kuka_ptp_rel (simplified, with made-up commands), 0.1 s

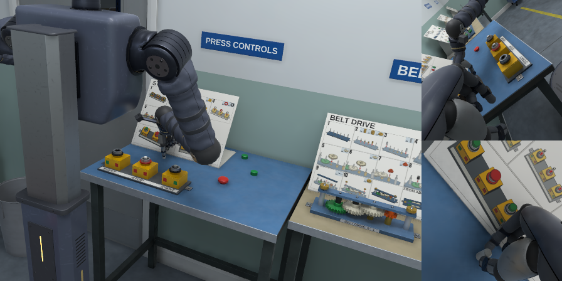R joints 22 16 -53 94 4 -65 42, 498 -21 28, 0 0 -100, 97 26 0, 1, tips 15 35 125, 16 58 126, 6 44 71, -10 40 63, -21 39 57. L joints 32 72 -48 86 129 -81 -102, 398 359 171, -5 -26 -97, 16 95 -26, 19, tips 15 -23 125, 15 -70 125, 6 -43 74, -10 -41 66, -22 -39 59. Torso joints 790. Camera -843 -676 700, 88 30 -38, 36 -93 8

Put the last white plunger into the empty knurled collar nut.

R: GRIP(0.4)
R: SET_little({little_x -0.2, little_y 0.2, little_z -1.2})
L: GRIP(19.2)
